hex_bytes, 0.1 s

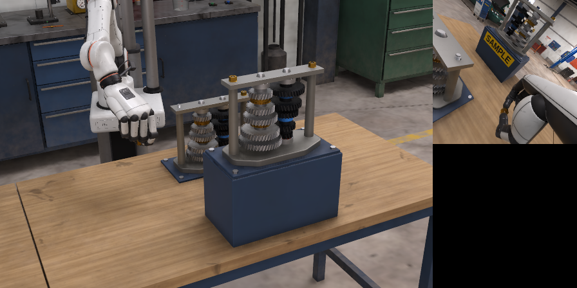R -246 725 1546, 0 100 -1, 73 -1 -68, 4, tips 25 48 155, 26 82 157, 9 64 91, -14 60 82, -31 58 74. Base. Camera 1676, -1 43 91, 100 2 0

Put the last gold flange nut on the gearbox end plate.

86180170D7F57F87DAFFF800800800800800800800800800800800800800800800800800800
